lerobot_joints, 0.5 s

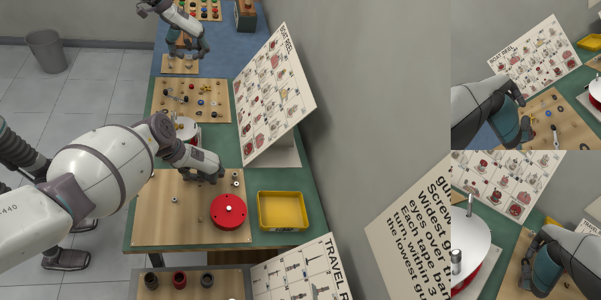R joints 74 42 -101 101 24 -61 90, 666 -145 0, 0 0 -100, 100 -10 0, 6, tips 25 38 134, 27 75 135, 9 54 83. L joints 59 57 -65 119 36 -72 61, 626 224 170, 0 0 -100, -100 1 0, 12, tips 24 -36 133, 26 -81 136, 8 -55 93. Torso joints 559. Base. Camera 643 -603 728, 11 62 -78, 99 -7 8
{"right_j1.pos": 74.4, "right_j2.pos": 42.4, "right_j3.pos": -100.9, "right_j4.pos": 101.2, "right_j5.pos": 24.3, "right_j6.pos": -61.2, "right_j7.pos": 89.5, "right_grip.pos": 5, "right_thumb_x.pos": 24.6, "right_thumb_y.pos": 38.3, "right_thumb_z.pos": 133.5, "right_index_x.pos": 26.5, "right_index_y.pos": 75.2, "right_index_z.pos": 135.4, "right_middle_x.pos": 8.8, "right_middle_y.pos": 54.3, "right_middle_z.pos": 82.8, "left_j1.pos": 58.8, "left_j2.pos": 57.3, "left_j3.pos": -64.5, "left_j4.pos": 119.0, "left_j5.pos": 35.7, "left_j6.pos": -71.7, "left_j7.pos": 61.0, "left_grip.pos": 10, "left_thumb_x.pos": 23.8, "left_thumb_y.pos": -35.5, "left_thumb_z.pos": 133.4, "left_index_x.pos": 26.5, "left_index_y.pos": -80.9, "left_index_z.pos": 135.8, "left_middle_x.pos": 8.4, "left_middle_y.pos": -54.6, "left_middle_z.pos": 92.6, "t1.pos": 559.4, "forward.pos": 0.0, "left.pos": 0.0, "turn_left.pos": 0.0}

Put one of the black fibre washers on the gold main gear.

{"right_j1.pos": 76.5, "right_j2.pos": 43.1, "right_j3.pos": -101.4, "right_j4.pos": 103.2, "right_j5.pos": 25.7, "right_j6.pos": -62.1, "right_j7.pos": 89.0, "right_grip.pos": 2, "right_thumb_x.pos": 24.5, "right_thumb_y.pos": 40.6, "right_thumb_z.pos": 132.2, "right_index_x.pos": 27.4, "right_index_y.pos": 73.5, "right_index_z.pos": 133.8, "right_middle_x.pos": 8.7, "right_middle_y.pos": 54.9, "right_middle_z.pos": 81.6, "left_j1.pos": 58.9, "left_j2.pos": 57.4, "left_j3.pos": -64.4, "left_j4.pos": 119.2, "left_j5.pos": 35.7, "left_j6.pos": -71.8, "left_j7.pos": 61.0, "left_grip.pos": 10, "left_thumb_x.pos": 23.9, "left_thumb_y.pos": -35.6, "left_thumb_z.pos": 133.5, "left_index_x.pos": 26.5, "left_index_y.pos": -81.0, "left_index_z.pos": 135.8, "left_middle_x.pos": 8.4, "left_middle_y.pos": -54.6, "left_middle_z.pos": 92.8, "t1.pos": 558.5, "forward.pos": 0.0, "left.pos": 0.0, "turn_left.pos": 0.0}
